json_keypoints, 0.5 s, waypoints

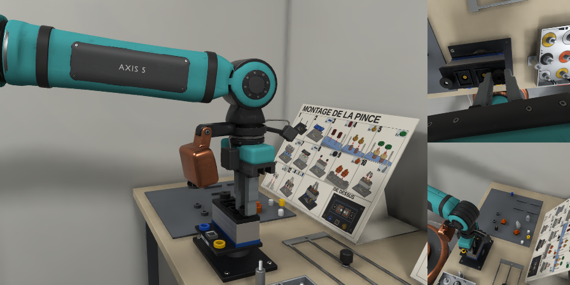R 595 -164 122, 0 0 -100, -7 -100 0, 21. Camera 221 -653 364, 52 83 -19, 85 -53 -1
{"arm": {"points": [594.5, -164.3, 242.2, 596.4, -143.7, 122.2, 593.5, -184.9, 122.2]}}

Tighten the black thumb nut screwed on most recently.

{"arm": {"points": [594.5, -165.1, 242.7, 595.0, -136.8, 122.7, 594.4, -193.1, 122.7]}}
